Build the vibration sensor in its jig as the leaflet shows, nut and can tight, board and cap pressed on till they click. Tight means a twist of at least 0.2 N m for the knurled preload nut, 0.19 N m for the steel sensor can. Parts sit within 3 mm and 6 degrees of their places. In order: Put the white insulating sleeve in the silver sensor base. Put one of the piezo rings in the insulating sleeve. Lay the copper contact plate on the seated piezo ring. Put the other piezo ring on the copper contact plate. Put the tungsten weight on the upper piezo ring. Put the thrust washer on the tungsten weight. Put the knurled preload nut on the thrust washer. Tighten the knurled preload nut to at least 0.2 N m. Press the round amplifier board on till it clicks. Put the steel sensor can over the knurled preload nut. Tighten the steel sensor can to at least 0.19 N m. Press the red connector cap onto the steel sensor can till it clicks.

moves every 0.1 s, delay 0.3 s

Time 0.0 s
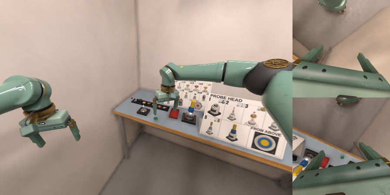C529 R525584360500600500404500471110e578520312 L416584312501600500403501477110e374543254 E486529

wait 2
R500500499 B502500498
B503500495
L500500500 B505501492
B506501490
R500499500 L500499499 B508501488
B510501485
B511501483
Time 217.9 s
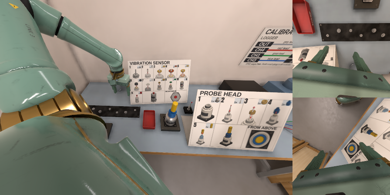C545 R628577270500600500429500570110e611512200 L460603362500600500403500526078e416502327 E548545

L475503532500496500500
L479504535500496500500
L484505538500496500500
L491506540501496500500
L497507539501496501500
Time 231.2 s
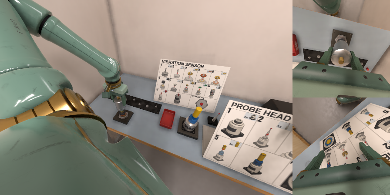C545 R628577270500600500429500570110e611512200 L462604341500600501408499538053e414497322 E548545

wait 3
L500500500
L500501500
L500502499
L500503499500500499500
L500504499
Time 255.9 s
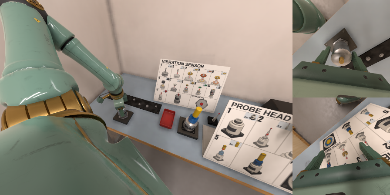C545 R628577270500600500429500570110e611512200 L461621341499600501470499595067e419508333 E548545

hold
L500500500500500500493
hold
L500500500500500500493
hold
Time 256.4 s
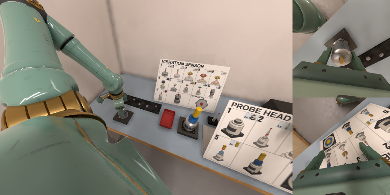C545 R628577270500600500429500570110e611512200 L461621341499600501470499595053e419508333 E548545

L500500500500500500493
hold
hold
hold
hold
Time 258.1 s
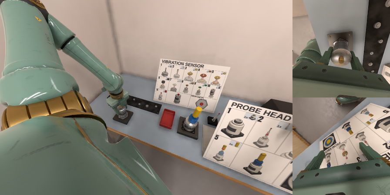C545 R628577270500600500429500570110e611512200 L461621341499600501572500570053e420507333 E548545

L499499500501542500500
L499499500501541500500
L499499500500541501500
L500499500500541501500
L500499499500541501500
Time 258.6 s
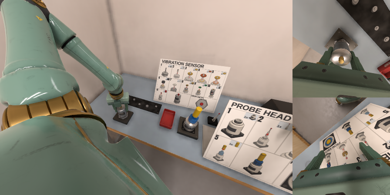C545 R628577270500600500429500570110e611512200 L461621341500600502600500502053e421506333 E548545

L500499499500541501500
L499499499500541501500
L499499499501541501500
L499499500501541501500
L499499500500535501500
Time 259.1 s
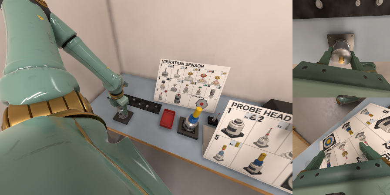C545 R628577270500600500429500570110e611512200 L461621341501600502575501434053e422506333 E548545

L499499500500519501500
L500499500501506501500
hold
hold
L500500500500500500514
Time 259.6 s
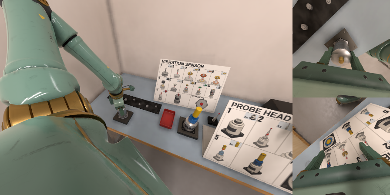C545 R628577270500600500429500570110e611512200 L461621341501600501530501405053e423505334 E548545

hold
hold
hold
hold
L499499499500491500500
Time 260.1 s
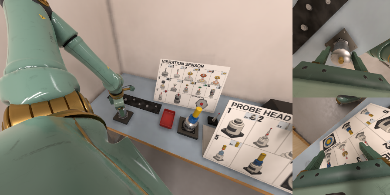C545 R628577270500600500429500570110e611512200 L461621341501600501530501405067e423505334 E548545

L499499499500468499500
L500499500500447499500
L500500500500440499500
L500500500500438500500
L500500500500439500500
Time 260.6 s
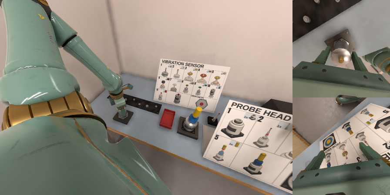C545 R628577270500600500429500570110e611512200 L461621341501600502556501417067e423505334 E548545

L499500500500438499500
L499499500500439499500
L499499500500438499500
L500500500500438499500
L500500499500437499500
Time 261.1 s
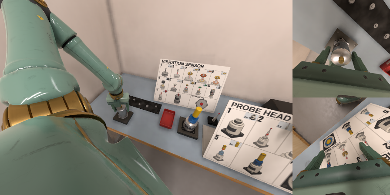C545 R628577270500600500429500570110e611512200 L461621341500600502599499515067e422506333 E548545

L500500499500438499500
L500500500500439499500
L500500500500438500500
L500499500499448500500
L500499499500470499500
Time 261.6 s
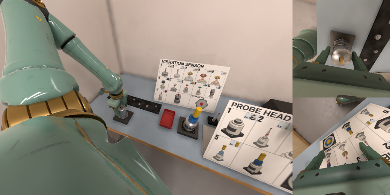C545 R628577270500600500429500570110e611512200 L461621341500600502529498596067e421506333 E548545

hold
L499500500500499500500
hold
L500500500
hold
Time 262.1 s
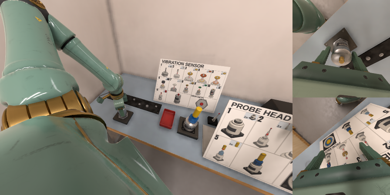C545 R628577270500600500429500570110e611512200 L461621341500600502470498595067e420507333 E548545

hold
L500499499500500500493
hold
L500500500500500500493
hold
L499500500500500500493
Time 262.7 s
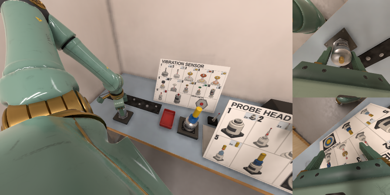C545 R628577270500600500429500570110e611512200 L461621341499600501470499595060e420507333 E548545

hold
L499500500500500500493
hold
L500499500
hold
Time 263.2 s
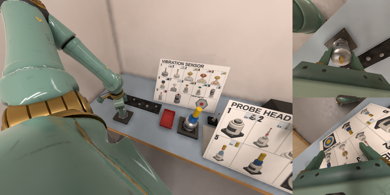C545 R628577270500600500429500570110e611512200 L461621341500600501470499595053e420507333 E548545

hold
L500499500501507500500
L500499500501522500500
L500499500501535501500
L499499500501540501500
L499499500501541501500
L500499500501540501500
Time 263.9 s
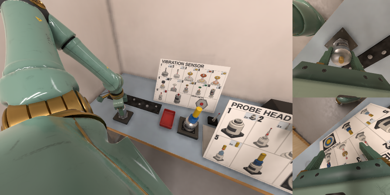C545 R628577270500600500429500570110e611512200 L461621341500600500483500599053e420507333 E548545

L500499500501541501500
L500499500501541500500
L500499500501541500500
L500499500501541500500
L500499500500541500500
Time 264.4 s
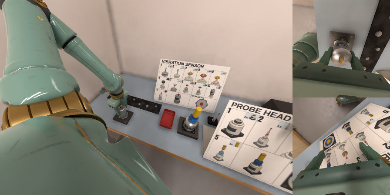C545 R628577270500600500429500570110e611512200 L461621341499600501554500584053e422506334 E548545

L500499500500541500500
L500499500500541500500
L500499500501540500500
L500499500501541501500
L500499500500541501500
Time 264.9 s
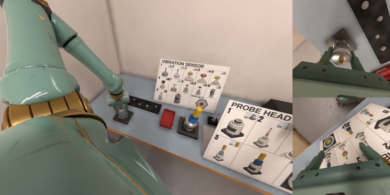C545 R628577270500600500429500570110e611512200 L461621341500600501598500517053e423505334 E548545

L500499500500542501500
L499499500500541501500
L499499500500541501500
L499499500501542501500
L500499500501541501500
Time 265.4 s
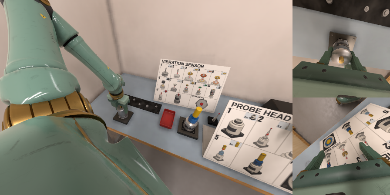C545 R628577270500600500429500570110e611512200 L461621341500600502588501452053e424505334 E548545

L500499500501535501500
L500499500501519501500
hold
hold
L500500500500500500514
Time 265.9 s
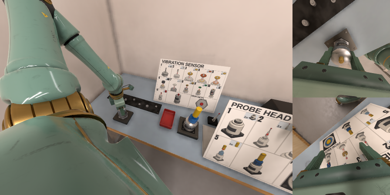C545 R628577270500600500429500570110e611512200 L461621341501600502535501406053e425503334 E548545

hold
hold
hold
L499499499500491500500
L499499499500468500500
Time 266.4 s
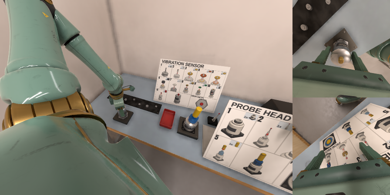C545 R628577270500600500429500570110e611512200 L461621341501600501530501405067e426504334 E548545

L500499500500448499500
L500500500500439499500
L500500501500438499500
L499500500500438500500
L499499500500438500500
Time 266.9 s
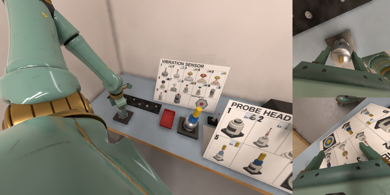C545 R628577270500600500429500570110e611512200 L461621341501600502565501424067e425504334 E548545

L500499500500439499500
L500500500500438499500
L500500499500438499500
L500500499500439500500
L500500499500438500500
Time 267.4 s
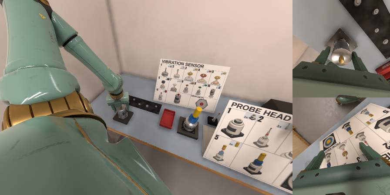C545 R628577270500600500429500570110e611512200 L461621341500600502597499526067e423505334 E548545

L499500500500438499500
L500499500500439499500
L500499500500448499500
L500500500500470500500
L499500499500491500500
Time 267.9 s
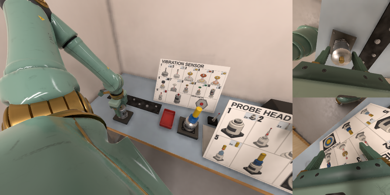C545 R628577270500600500429500570110e611512200 L461621341499600502518499598067e422506334 E548545

hold
hold
L500500500500500500500
hold
hold
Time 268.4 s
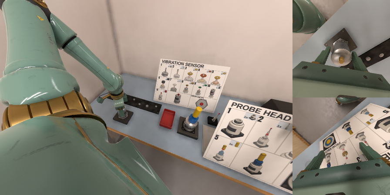C545 R628577270500600500429500570110e611512200 L461621341499600501470499595067e421506334 E548545

hold
L500499499500500500493
hold
L500499500500500500493
hold
L500500500500500500493
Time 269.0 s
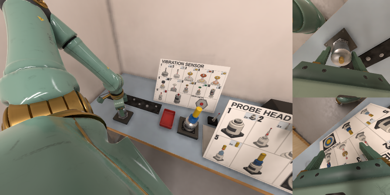C545 R628577270500600500429500570110e611512200 L461621341499600501470499595060e422506334 E548545

hold
L500500500500500500493
hold
hold
hold
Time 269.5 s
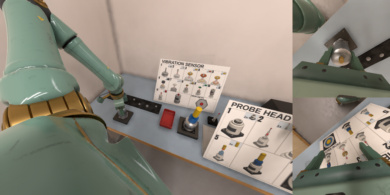C545 R628577270500600500429500570110e611512200 L461621341499600500470500595053e422506334 E548545

hold
L499499500501506500500
L499499500501522500500
L500500500501535500500
L500500500501540501500
L500499500501541501500
L499499500501541501500
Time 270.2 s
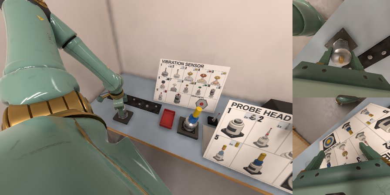C545 R628577270500600500429500570110e611512200 L461621341500600500483500599053e422506333 E548545

L500499500501540500500
L500499500501540500500
L500499500501541500500
L500499500501542501500
L500499500501541501500
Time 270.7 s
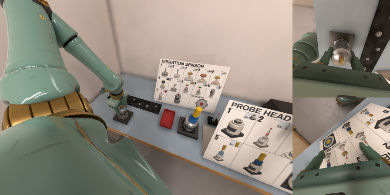C545 R628577270500600500429500570110e611512200 L461621341499600501560500580053e423505334 E548545

L499499500500541500500
L499499500500541500500
L499499500500541500500
L500499500500541501500
L500499500500542501500
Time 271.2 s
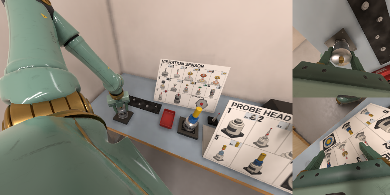C545 R628577270500600500429500570110e611512200 L461621341499600502597500525053e425504334 E548545

L500499500500542501500
L500499500501541501500
L500499500501540501500
L500499500500541501500
L499499500500541501500
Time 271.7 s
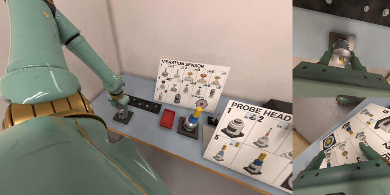C545 R628577270500600500429500570110e611512200 L461621341500600502584501446053e427503335 E548545

L499499500501535501500
L499499500501519501500
hold
hold
L500500500500500500514
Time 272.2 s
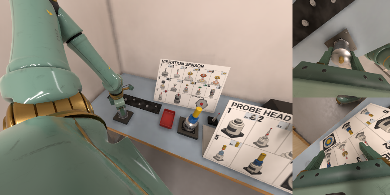C545 R628577270500600500429500570110e611512200 L461621341501600502532501405053e429502335 E548545

hold
hold
L499499499
hold
hold
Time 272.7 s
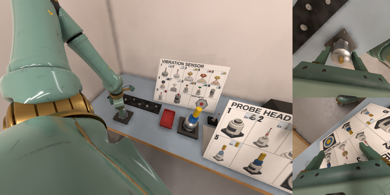C545 R628577270500600500429500570110e611512200 L461622341502600501530501405067e429502335 E548545

hold
L500500500500491500500
L500500500500468500500
L500499501500448499500
L500499500500440499500
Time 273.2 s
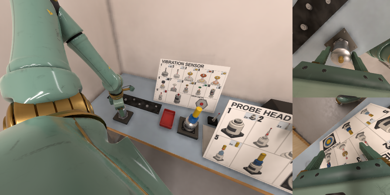C545 R628577270500600500429500570110e611512200 L461621341501600501531501405067e429501335 E548545

L500500500500438499500
L500500500500438499500
L500500500500438499500
L500499499500438500500
L500499500500439500500
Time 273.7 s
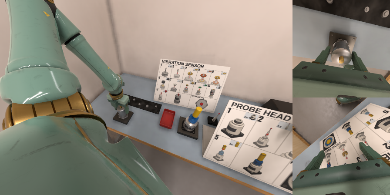C545 R628577270500600500429500570110e611512200 L461621341501600502596500471067e427503334 E548545

L500500500500438499500
L499500500500438499500
L499500499500438499500
L500500499500439500500
L500500500500439499500
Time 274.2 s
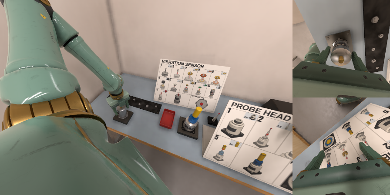C545 R628577270500600500429500570110e611512200 L461621341500600502567498574067e424505334 E548545

L500499500500447499500
L500499500500470499500
L499500499500490500500
L499500499
hold
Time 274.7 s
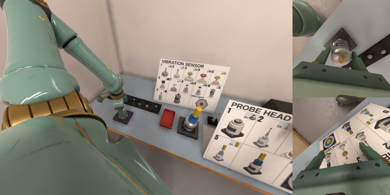C545 R628577270500600500429500570110e611512200 L461621341499600502473498596067e422506334 E548545

hold
L500500500500501500493
hold
L500499500500500500493
hold
L500499500500500500493
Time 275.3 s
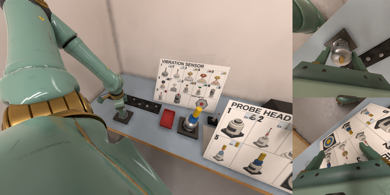C545 R628577270500600500429500570110e611512200 L461621341499600502470498595060e422506334 E548545

hold
L500500500500500500493
hold
hold
hold
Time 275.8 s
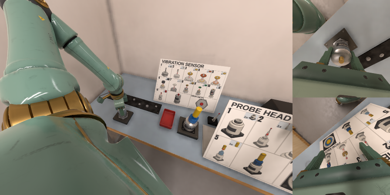C545 R628577270500600500429500570110e611512200 L461621341499600501470499595053e422506334 E548545

hold
L500499500500506500500
L500499500501521500500
L500499500501535501500
L500500500501541501500
L500500500501541500500
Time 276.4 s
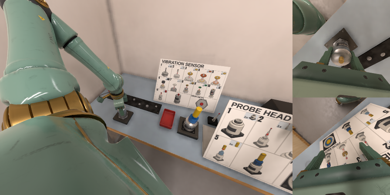C545 R628577270500600500429500570110e611512200 L461621341499600500476500597053e422506334 E548545

L499499500501541500500
L499499500501541501500
L499499500501541501500
L499499500501541500500
L499499500501541500500
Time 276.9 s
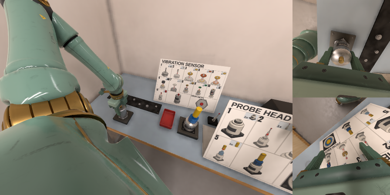C545 R628577270500600500429500570110e611512200 L461621341499600501547500588053e423505334 E548545

L500499500501540501500
L500499501501541501500
L500499500500541500500
L499499500500541500500
L499499500500541500500
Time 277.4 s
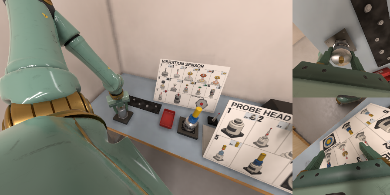C545 R628577270500600500429500570110e611512200 L461622341499600502594500533053e425504334 E548545

L500499500500541500500
L500500500500497500500
hold
hold
hold
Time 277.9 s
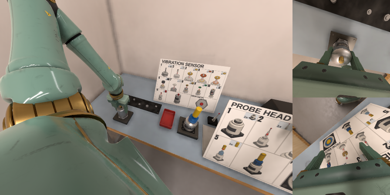C545 R628577270500600500429500570110e611512200 L461622341500600502594500465053e428503335 E548545

hold
L500500500500500500514
hold
hold
hold
hold
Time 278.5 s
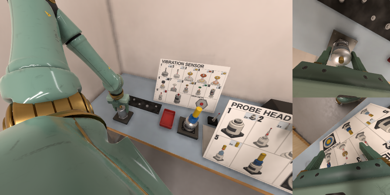C545 R628577270500600500429500570110e611512200 L461622341500600502599501483067e427503335 E548545

L500499499500491500500
L499499499500470500500
L499500499500452499500
L500500500500443499500
L500500500500442499500
L500499500500452500500
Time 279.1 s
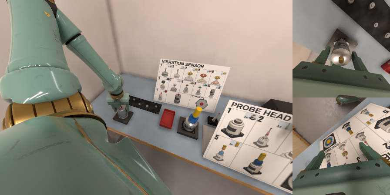C545 R628577270500600500429500570110e611512200 L461621341499600502599500511067e427503335 E548545

L500499499500472500500
hold
hold
L499500500
hold
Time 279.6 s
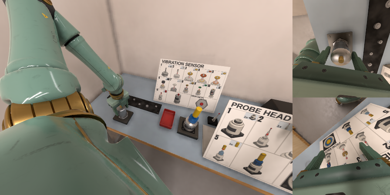C545 R628577270500600500429500570110e611512200 L461621341499600502564499577067e425504334 E548545

hold
hold
L500500499500500500493
hold
L500500500500500500493
hold
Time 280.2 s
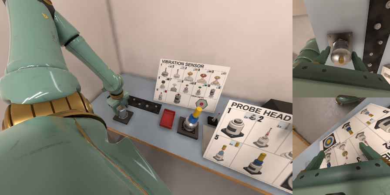C545 R628577270500600500429500570110e611512200 L461622341499600502564499577066e425504334 E548545

L500499500500500500493
hold
L500499500500500500493
hold
hold
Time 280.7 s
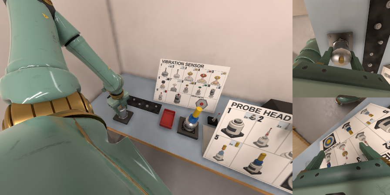C545 R628577270500600500429500570110e611512200 L461622341499600501564500577052e425504335 E548545

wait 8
L500499500500501500500
L500499500500506500500
L500499500501510500500
L500499500501511500500
L500499500501511500500
L500499500500512499500
L500499500500511499500
